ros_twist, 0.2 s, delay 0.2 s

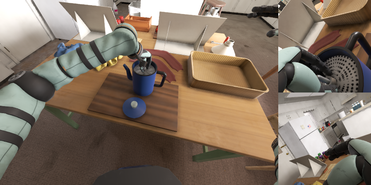R 452 -326 1174, 27 94 -19, 96 -26 11, 81, tips 13 -10 103, 18 89 104, 3 90 105. L 589 -77 929, 2 -3 -100, -72 69 -4, 17, tips 13 -25 104, 18 -55 106, 3 -55 105. Camera 196 -10 1268, 59 -7 -80, -9 -100 2

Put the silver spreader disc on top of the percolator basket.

right_twist: {linear: {x: 0.000, y: 0.000, z: 0.000}, angular: {x: 0.00, y: 0.00, z: 0.00}}
right_gripper: {position: 0.081}
right_thumb: {thumb_x: 0.000, thumb_y: 0.000, thumb_z: 0.000}
right_index: {index_x: 0.000, index_y: 0.000, index_z: 0.000}
right_middle: {middle_x: 0.000, middle_y: 0.000, middle_z: 0.000}
left_twist: {linear: {x: -0.001, y: 0.000, z: 0.023}, angular: {x: 0.00, y: 0.00, z: 0.00}}
left_gripper: {position: 0.023}
left_thumb: {thumb_x: -0.001, thumb_y: 0.013, thumb_z: 0.000}
left_index: {index_x: 0.000, index_y: -0.015, index_z: 0.000}
left_middle: {middle_x: 0.000, middle_y: -0.013, middle_z: 0.000}
